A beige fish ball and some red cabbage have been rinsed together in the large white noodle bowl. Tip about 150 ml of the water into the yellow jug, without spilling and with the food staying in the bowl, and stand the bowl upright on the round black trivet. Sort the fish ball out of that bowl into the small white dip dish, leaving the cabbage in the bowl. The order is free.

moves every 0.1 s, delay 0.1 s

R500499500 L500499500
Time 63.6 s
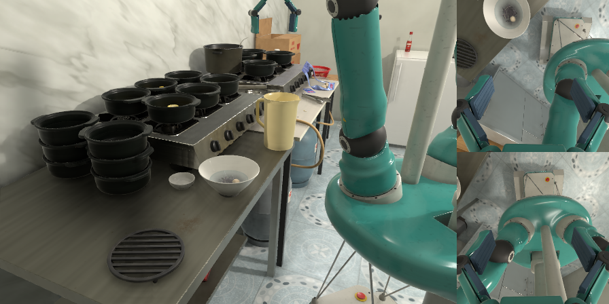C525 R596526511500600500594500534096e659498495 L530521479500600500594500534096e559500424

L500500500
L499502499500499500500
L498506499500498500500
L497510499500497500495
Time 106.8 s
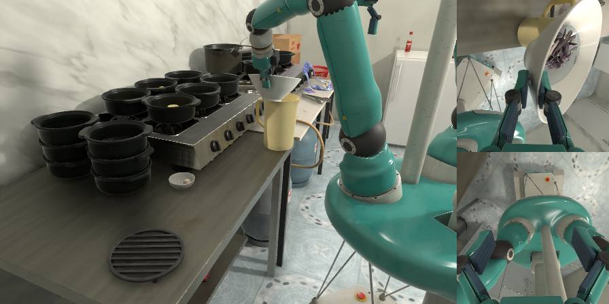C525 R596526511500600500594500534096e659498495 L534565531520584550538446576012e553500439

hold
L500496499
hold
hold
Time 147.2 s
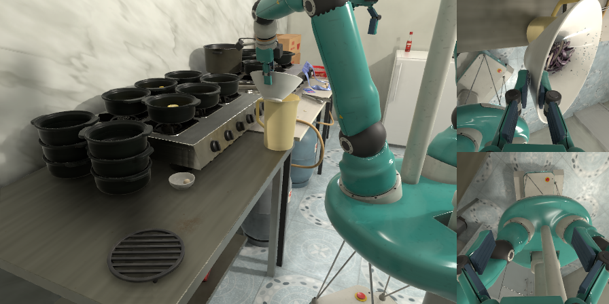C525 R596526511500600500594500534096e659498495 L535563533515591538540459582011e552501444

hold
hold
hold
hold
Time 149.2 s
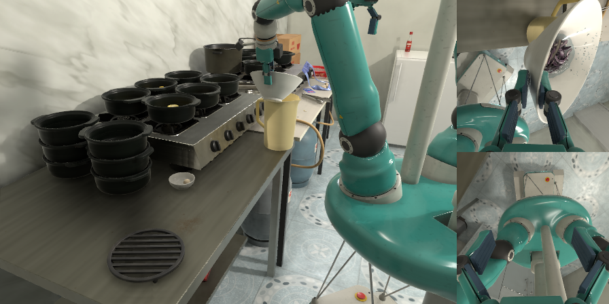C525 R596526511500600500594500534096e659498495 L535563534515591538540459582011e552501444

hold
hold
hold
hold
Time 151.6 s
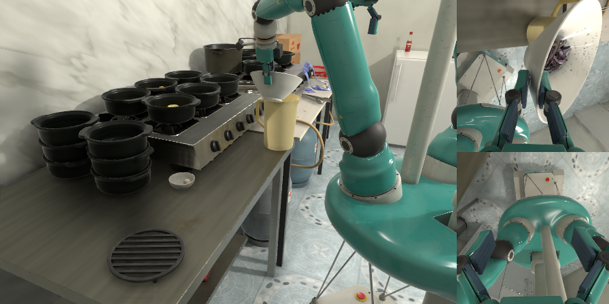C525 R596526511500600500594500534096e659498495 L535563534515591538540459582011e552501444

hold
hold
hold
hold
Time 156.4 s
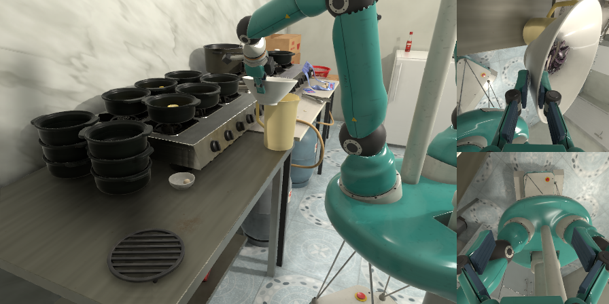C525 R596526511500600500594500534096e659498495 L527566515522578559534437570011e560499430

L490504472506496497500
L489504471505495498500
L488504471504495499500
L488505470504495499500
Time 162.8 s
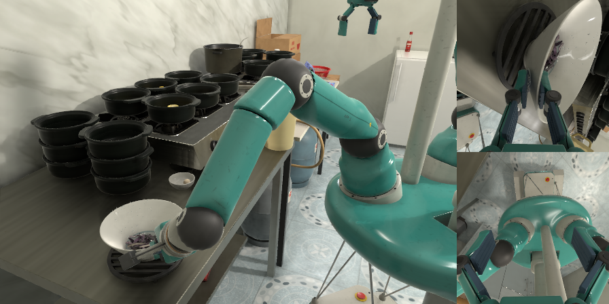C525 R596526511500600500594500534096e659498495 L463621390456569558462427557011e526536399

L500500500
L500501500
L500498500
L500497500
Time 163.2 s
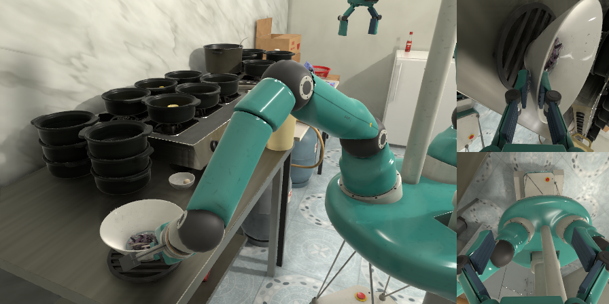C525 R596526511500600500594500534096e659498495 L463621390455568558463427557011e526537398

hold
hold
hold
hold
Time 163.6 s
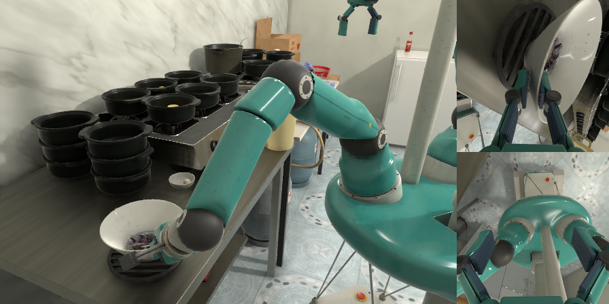C525 R596526511500600500594500534096e659498495 L463621390456568558463427557011e526536399

L500499500500500500514
L500499500500500500508
hold
L500500500
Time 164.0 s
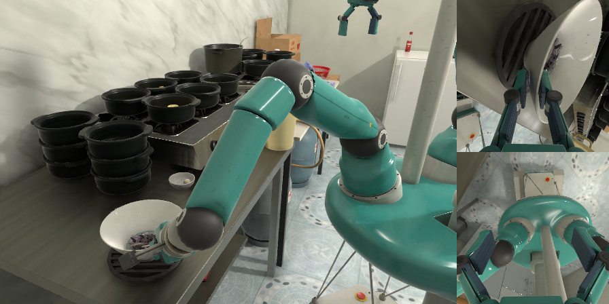C525 R596526511500600500594500534096e659498495 L463621390456569558463427558018e526536399

L501500500500500500520
hold
hold
hold
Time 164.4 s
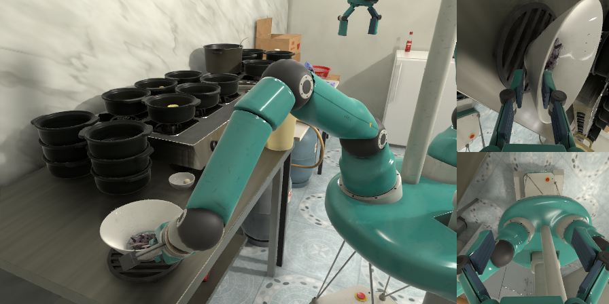C525 R596526511500600500594500534096e659498495 L463621390456568558463427558026e526536399

hold
hold
hold
L501498499
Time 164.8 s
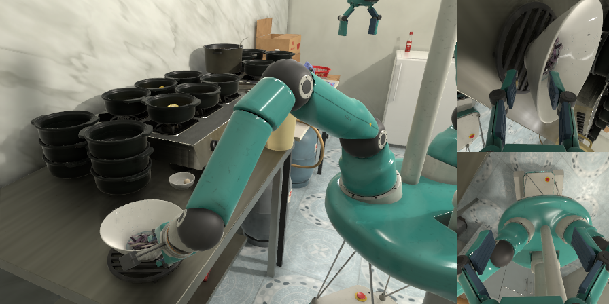C525 R596526511500600500594500534096e659498495 L463621390456568558463427558040e526536399

L501496498
L502495497
L503493495
L505491493
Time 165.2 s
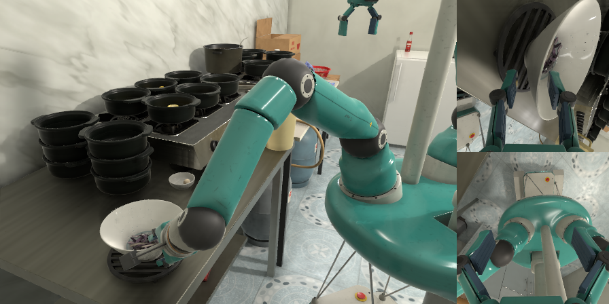C525 R596526511500600500594500534096e659498495 L464620389456568558463427557040e526536399

L506489492500500500503
L506487491
L505486491500500500505
L505484492
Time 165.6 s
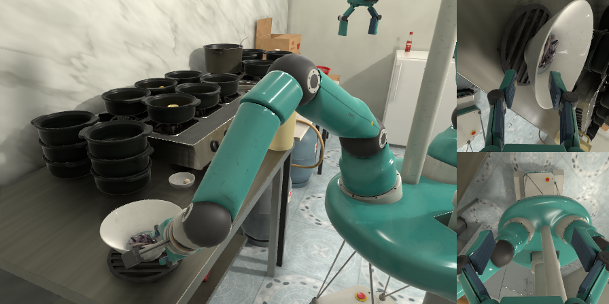C525 R596526511500600500594500534096e659498495 L466615386456568558463427558044e528534398

L506482494500500500504
L506481496
L506481497500500500505
L506481497
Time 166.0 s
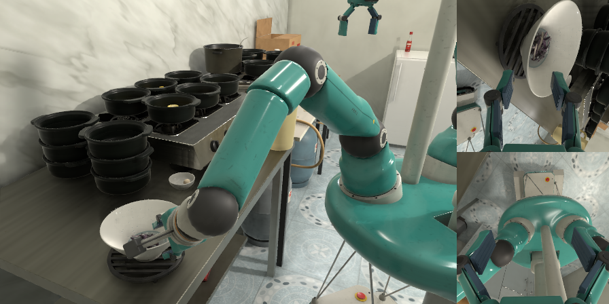C525 R596526511500600500594500534096e659498495 L469608383456569558463427558050e531531398

L507481498501500500508
L507480499
L506481500500500500509
L506481500
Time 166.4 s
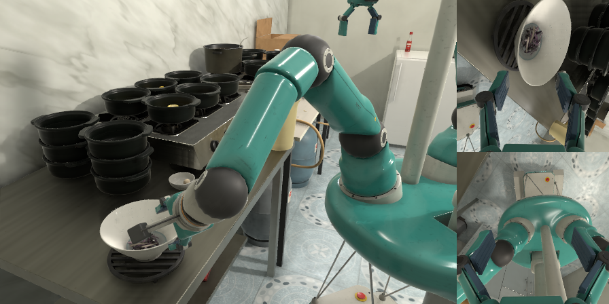C525 R596526511500600500594500534096e659498495 L472600382455568558463427557063e534526400

L506482501500500500508
L504484501
L503486500500500500505
L502488500
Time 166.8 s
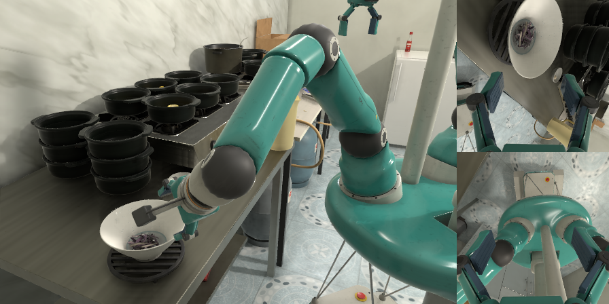C525 R596526511500600500594500534096e659498495 L474593383455568558462427557076e536522403

L502491500
L501494500
L501496500
hold
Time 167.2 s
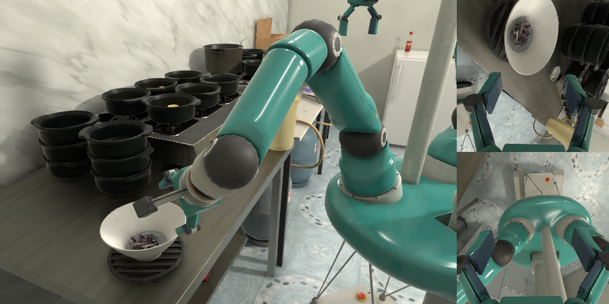C525 R596526511500600500594500534096e659498495 L475589383455568558463427557078e538520404

hold
hold
hold
hold
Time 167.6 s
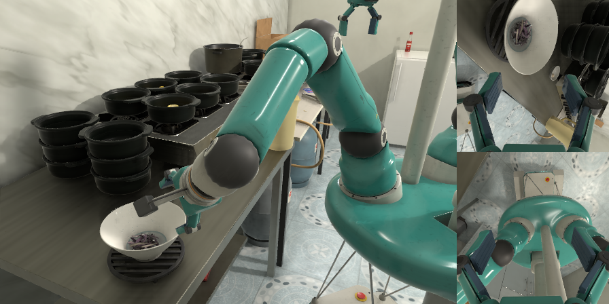C525 R596526511500600500594500534096e659498495 L475589383455568558463427557078e538520404

hold
hold
hold
hold
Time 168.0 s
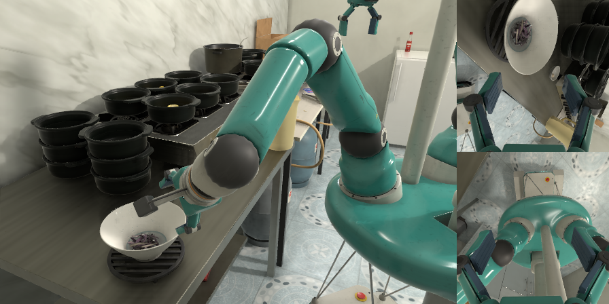C525 R596526511500600500594500534096e659498495 L475589383455568558463427557078e538520404

hold
hold
hold
hold
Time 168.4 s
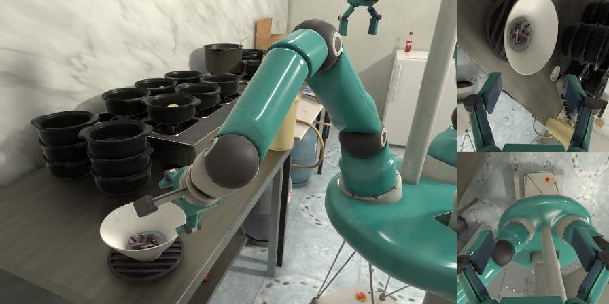C525 R596526511500600500594500534096e659498495 L475589383455568558463427557078e538520404

hold
hold
hold
hold
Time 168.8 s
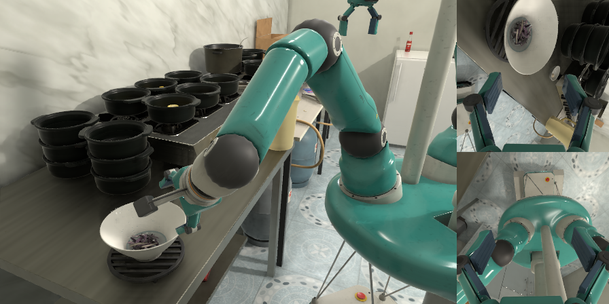C525 R596526511500600500594500534096e659498495 L475589383455568558463427557078e538520404

done
